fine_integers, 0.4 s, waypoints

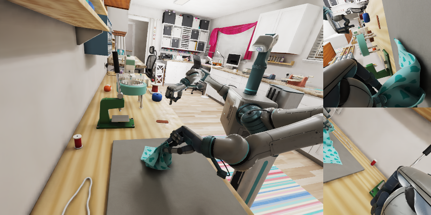R 468 55 145, 21 22 -95, 68 67 30, 0, tips 21 44 80, 18 49 119, 6 36 87, -8 31 78, -20 32 71. L 429 430 115, 89 19 -41, -24 97 -7, 0, tips 17 -42 123, 24 -59 122, 6 -55 125, -8 -29 64, -17 -31 56. Camera 402 848 431, 13 -92 -37, -98 -19 11
46788,5550,14537,11615,27686,4301,0,2149,4436,8023,1790,4937,11915,645,3632,8653,-850,3110,7789,-1953,3209,7097,42912,42977,11476,-2870,19767,825,4,1652,-4217,12268,2384,-5950,12223,591,-5494,12474,-788,-2888,6396,-1687,-3118,5611

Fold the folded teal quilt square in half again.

46787,5548,14535,11614,27688,4298,3,2113,4457,7997,1748,4884,11917,661,3621,8649,-834,3085,7852,-1873,3261,7143,43477,40308,11504,-149,19217,2550,23,1733,-6302,11286,2278,-5326,12058,507,-4072,11758,-815,-2872,6306,-1621,-3096,5733
